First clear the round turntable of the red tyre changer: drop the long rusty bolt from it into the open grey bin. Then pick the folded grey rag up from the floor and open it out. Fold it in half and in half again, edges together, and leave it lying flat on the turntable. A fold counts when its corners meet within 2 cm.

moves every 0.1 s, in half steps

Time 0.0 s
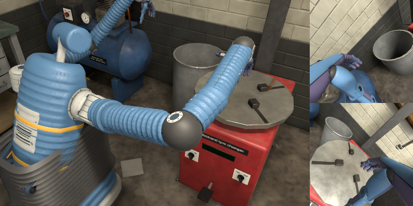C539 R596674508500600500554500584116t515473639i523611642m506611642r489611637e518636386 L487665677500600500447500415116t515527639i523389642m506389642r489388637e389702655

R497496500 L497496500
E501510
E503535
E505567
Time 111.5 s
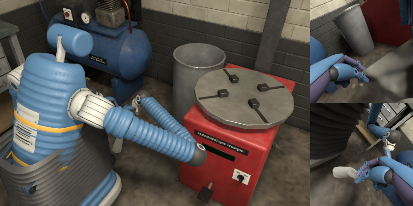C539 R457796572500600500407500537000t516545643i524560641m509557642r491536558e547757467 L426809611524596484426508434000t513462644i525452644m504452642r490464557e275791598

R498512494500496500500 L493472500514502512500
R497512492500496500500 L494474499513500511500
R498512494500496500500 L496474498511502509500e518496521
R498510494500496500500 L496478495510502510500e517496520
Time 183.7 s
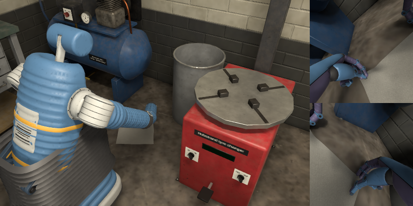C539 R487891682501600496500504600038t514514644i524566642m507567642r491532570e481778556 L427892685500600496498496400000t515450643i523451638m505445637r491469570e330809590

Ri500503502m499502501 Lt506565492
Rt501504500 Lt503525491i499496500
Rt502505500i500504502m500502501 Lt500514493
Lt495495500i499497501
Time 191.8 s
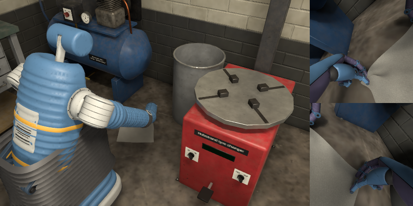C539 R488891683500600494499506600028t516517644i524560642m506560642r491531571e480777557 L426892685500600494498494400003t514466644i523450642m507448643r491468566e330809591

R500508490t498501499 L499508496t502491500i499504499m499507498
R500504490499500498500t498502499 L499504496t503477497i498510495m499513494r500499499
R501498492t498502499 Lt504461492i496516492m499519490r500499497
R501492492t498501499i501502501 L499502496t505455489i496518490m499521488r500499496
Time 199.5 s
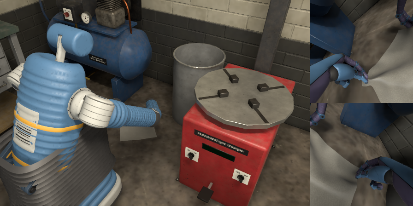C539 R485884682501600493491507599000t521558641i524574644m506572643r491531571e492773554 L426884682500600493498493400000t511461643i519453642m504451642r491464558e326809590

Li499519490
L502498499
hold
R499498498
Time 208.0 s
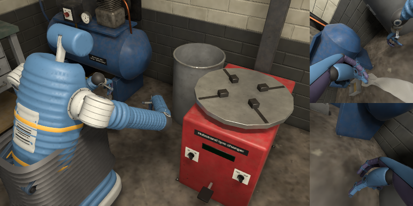C539 R489865676487599492494507600050t515509644i524574642m506574642r491531571e509770543 L414790642490599513466509406000t511462643i521453642m504451642r491464558e305802599

hold
hold
hold
hold
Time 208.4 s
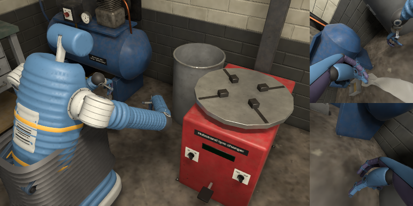C539 R489865676487599492494507600050t515509644i524574642m506574642r491531571e509770543 L414790642490599513466509406000t511462643i521453642m504451642r491464558e305802599

hold
hold
hold
hold
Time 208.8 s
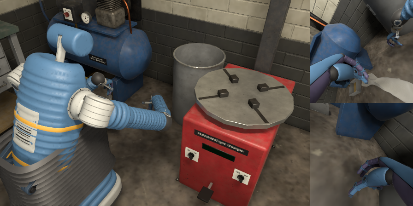C539 R489865676487599492494507600050t515509644i524574642m506574642r491531571e509770543 L414790642490599513466509406000t511462643i521453642m504451642r491464558e305802599

hold
hold
hold
hold
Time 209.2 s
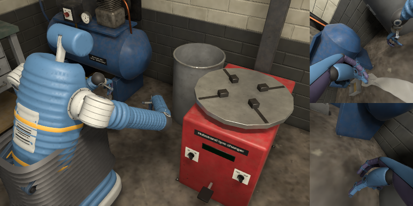C539 R489865676487599492494507600050t515509644i524574642m506574642r491531571e509770543 L414790642490599513466509406000t511462643i521453642m504451642r491464558e305802599

hold
hold
hold
R499496498
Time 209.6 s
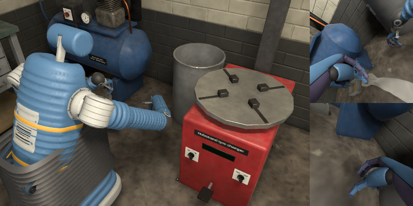C539 R489865676487599492494507600050t515509644i524574642m506574642r491531571e509770543 L414790642490599513466509406000t511462643i521453642m504451642r491464558e305802599

R491500494501500504500
R478502486499502508500
R464506477499502513500
R453506470499502518500
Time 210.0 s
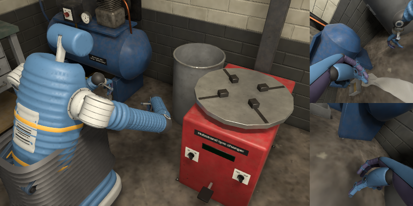C539 R483867673480598492495507600050t515509644i524574642m506574642r491531571e509772540 L414790642490599513466509406000t511462643i521453642m504451642r491464558e305802599

R442508461498502524500e487540462
R434504454497502527500e483548453
R431500449498504531500e484552445
R431494446497504534500e483554439
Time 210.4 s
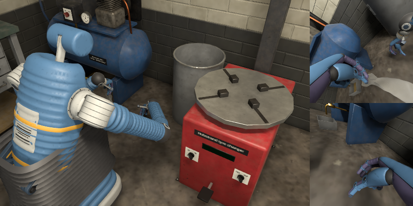C539 R469868664461592492495507600050t515509644i524574642m506574642r491531571e507781531 L414790642490599513466509406000t511462643i521453642m504451642r491464558e305802599

R432490441499504536500e481556432
R437482437500504537500e479554426 L500496500
R446474436500506537500e477552420
R453470435500506537500e474552420
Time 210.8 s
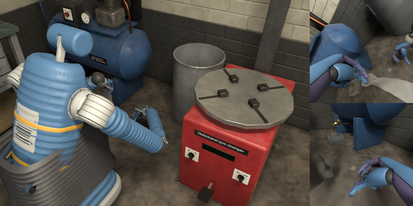C539 R455863651439579494497506600050t515509644i524574642m506574642r491531571e503792516 L414790642490599513466509406000t511462643i521453642m504451642r491464558e305802599

R462466434500506534500e475548417
R473462436502506533500e476542419
R483460439503506532500e475536422
R489462441502506530500e475532424
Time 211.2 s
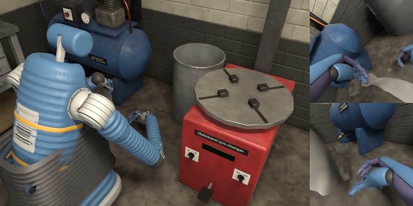C539 R448856639422563499501503600050t515509644i524574642m506574642r491531571e498801498 L414790642490599513466509406000t511462643i521453642m504451642r491464558e305802599

R494462445502506526500e477528430
R499464451504504522500e480522438
R503468456503504518500e481518447
R505472462503504515500e484514455
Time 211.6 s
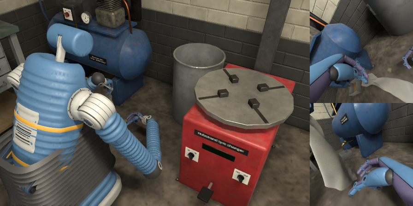C539 R448848629414552503504501600050t515509644i524574642m506574642r491531571e493806485 L414790642490599513466509406000t511462643i521453642m504451642r491464558e305802599

R504478472501502512500e488510467
R503484480500500507500e490506480
R500488490501500504500e494504492
hold
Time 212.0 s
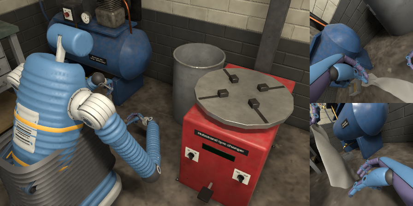C539 R448846626412547504505500600050t515509644i524574642m506574642r491531571e491807479 L414790642490599513466509406000t511462643i521453642m504451642r491464558e305802599

hold
hold
L499496498500508500500
L500496497500518500500
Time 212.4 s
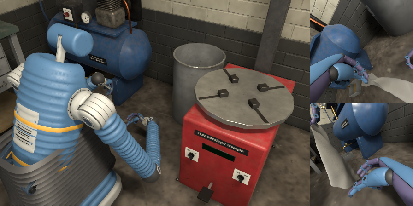C539 R448846626412547504505500600050t515509644i524574642m506574642r491531571e491807479 L414790642490599513462509408000t511462643i521453642m504451642r491464558e305802599

L499494498500528500500
L499492498500534500500
L498492497500536500500
L498492497500536500500
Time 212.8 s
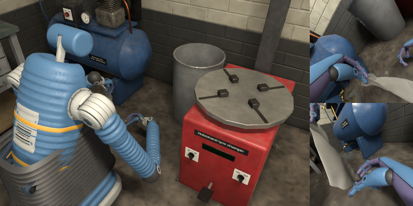C539 R448846626412547504505500600050t515509644i524574642m506574642r491531571e491807479 L415789642493599515442509419000t511462643i521453641m504451642r491464558e297798602

L498492497499538498500
L497492500499538498500e449466522
L497492500499536498500e452464522
L498492501500536500500
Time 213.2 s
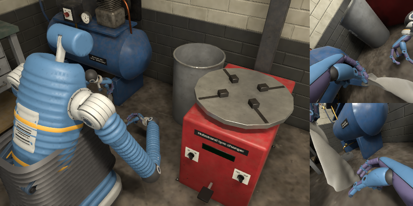C539 R448846626412547504505500600050t515509644i524574642m506574642r491531571e491807479 L414788642498599516422508438000t511462643i521453641m504451642r491464558e288792607

L499492498500538500500
L497494500499538498500
L497494500499536498500
L497492500499536498500
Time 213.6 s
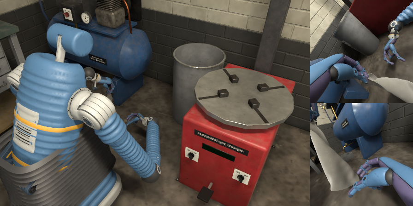C539 R448846626412547504505500600050t515509644i524574642m506574642r491531571e491807479 L414788642502599516409508460000t510462643i521453641m504451642r491464558e279784611

L498492501499538498500
L498490501500538500500
L500492500500536500500
L499494498499536498500
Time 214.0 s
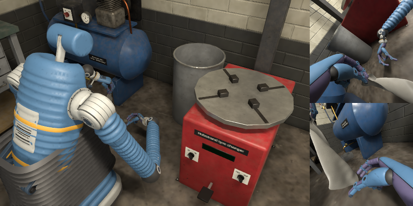C539 R448846626412547504505500600050t515509644i524574642m506574642r491531571e491807479 L415787642506599515401508486000t510462643i521453642m504451642r491464558e274777617

L498494501499536498500
L498492501500538500500
L498492501500538500500
L499490498499536498500
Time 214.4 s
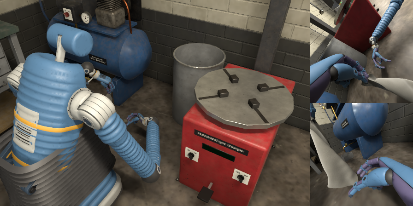C539 R448846626412547504505500600050t515509644i524574642m506574642r491531571e491807479 L415786642510599513401509513000t510462643i521453642m504451642r491464558e271769622

L499492498499536498500
L499492498500538500500
L499494498500538500500
L498492501500536500500
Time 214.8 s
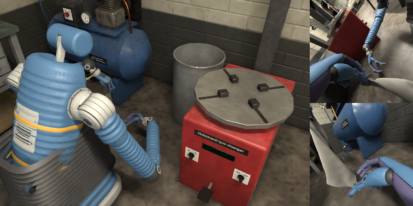C539 R448846626412547504505500600050t515509644i524574642m506574642r491531571e491807479 L415785641514599510408509539000t510462643i521453642m504450642r491464558e271765626

L500492500498536501500
L501492502500536500500
L500494500500532500500
L500492500500528500500
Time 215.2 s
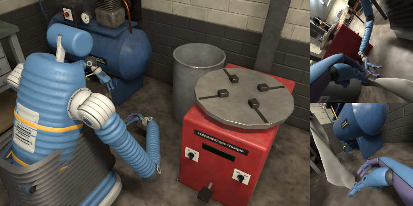C539 R448846626412547504505500600050t515509644i524574642m506574642r491531571e491807479 L415784641516599506420509560000t510462643i521453642m504450643r491464558e274763630

L500494500498522501500
L500496500498516501500
hold
hold
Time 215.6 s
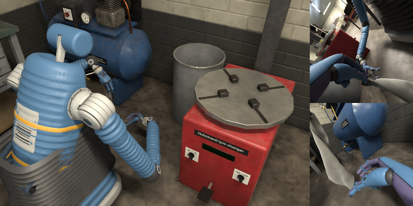C539 R448846626412547504505500600050t515509644i524574642m506574642r491531571e491807479 L415784641516599504426509567000t510462643i521454642m504450643r491464558e276763631

hold
hold
hold
hold
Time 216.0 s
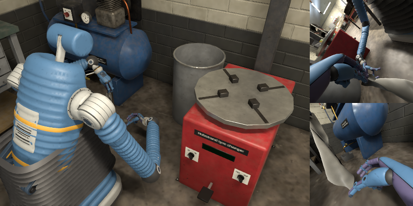C539 R448846626412547504505500600050t515509644i524574642m506574642r491531571e491807479 L415784641516599504426509567000t510462643i521454642m504450643r491464558e276763631

hold
hold
hold
hold
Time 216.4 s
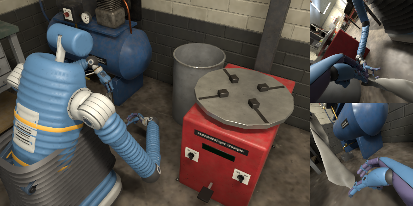C539 R448846626412547504505500600050t515509644i524574642m506574642r491531571e491807479 L415784641516599504426509567000t510462643i521454642m504450643r491464558e276763631

hold
hold
hold
hold
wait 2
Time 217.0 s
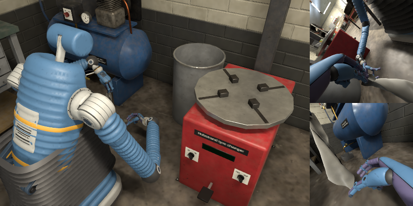C539 R448846626412547504505500600050t515509644i524574642m506574642r491531571e491807479 L415784641516599504426509567000t510462643i521454642m504450643r491464558e276763631

hold
hold
hold
hold
R501498502500500507500 L501484502503504500500
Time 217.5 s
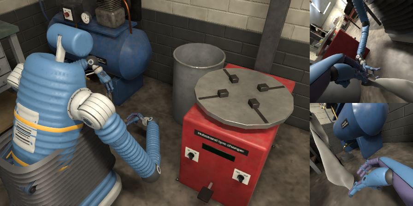C539 R448846626412547504505500600050t515509644i524574642m506574642r491531571e491807479 L415784641516599504426509567000t510462643i521454642m504450643r491464558e276763631

R501498502501500514500 L500468503503510500500
R501498504500500520500 L502454506500514500500
R501500504500498524500 L503446510500516500500
R501502504500498527500 L503442510500518500500
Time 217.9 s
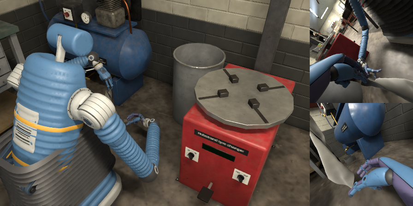C539 R448846627407535504504501600050t515509644i524574642m506574642r491531571e487809481 L415777643516599503432509573000t510462643i521454642m504450643r491464558e280760635

R501504504500498527500 L501440512500518500500
R502502503500498527500 L501442512500518500500
R501502504501498529500 L502442513500518500500
R501504504501500529500 L502442513500518500500
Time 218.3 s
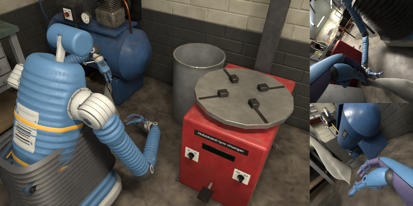C539 R448846627401516503503501600050t515509644i524574642m506574642r491531571e480811486 L415765645517599501442509581000t510462643i521454642m504450643r491464558e285757640

R501504504500500527500 L502440513500518500500
R501502504500498527500 L503440510501520502500
R500502503500498527500 L501440509500518503500
R498502504500500524500 L502446506498516501500
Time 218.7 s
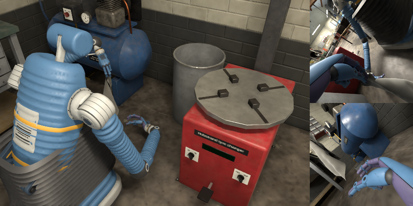C539 R448847628400496502502500600050t515509644i524574642m506574642r491531571e473813491 L416753648516599499454508588000t510462643i521454642m505450643r491464558e292752646

R500500503500500520500 L504454505500514500500
R500498503499498516500 L504464505500510500500
R501498502500498510500 L501472502500508500500
L500484500
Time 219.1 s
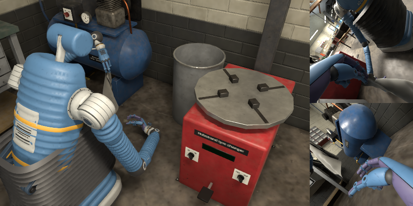C539 R448847629401484501501501600050t515509644i524574642m506574642r491531571e470813495 L416746649517599497461509592000t509462643i521454642m505450643r491464558e296750649

R497498500501500502500
hold
hold
R502496499
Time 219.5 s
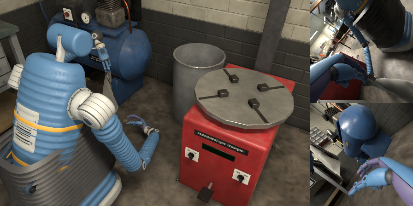C539 R448847629401483501501500600050t515509644i524574642m506574642r491531571e470813495 L416746649516599497461509592000t509462643i521454642m505450643r491464558e297750649

hold
hold
R500496500
hold
hold
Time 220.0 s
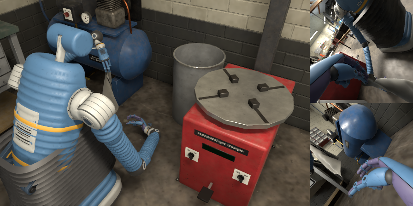C539 R448847629401483501501500600050t515509644i524574642m506574642r491531571e470813495 L416746649516599497461509592000t509462643i521454642m505450643r491464558e297750649

hold
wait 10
Re522494499
Re546488499
Re557482501
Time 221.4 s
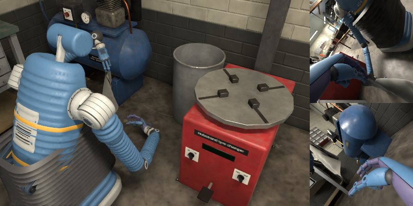C539 R448847629401483501501500600050t515509644i524574642m506574642r491531571e474812495 L416746649516599497461509592000t509462643i521454642m505450643r491464558e297750649

Re556480502
Re555478504
Re554478506
R496494501498502501500t500503500i500497500m500497500e540484503
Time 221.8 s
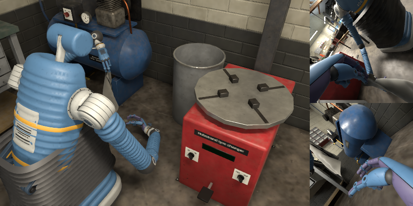C539 R448847629401483501501500600050t515509644i524574642m506574642r491531571e486808495 L416746649516599497461509592000t509462643i521454642m505450643r491464558e297750649

R487488502500506503500i500499500m500498500e514496492
R474484502501510504500t500516502i499493499m500492498r500501497
R467482502501516504500t500501500i500499500m500498500r500501500
R459478505502518506500t500508501i500496500m500496499r500500499
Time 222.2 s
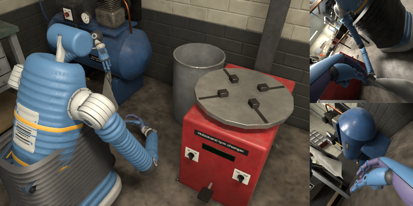C539 R443844630402481508508500600034t515519645i523569641m506568641r491532569e485809491 L416746649516599497461509592000t509462643i521454642m505450643r491464558e297750649

R456476505502518506500t500494499i501501501m500502501r500500502e439528463
R455476503500518507500e429530463
R454476501500520507500r500500501e433526462
R455472503502520506500e441520466
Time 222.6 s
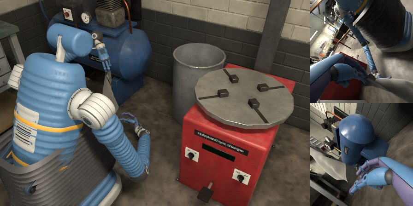C539 R434840632405477521521500598041t515514645i524569642m506569642r491532571e473814484 L416746649516599497461509592000t509462643i521454642m505450643r491464558e297750649

R455472503502520506500e449516470
R457472506502516506500e468510479
R459470508501510504500e493502493
R467468509e508498501
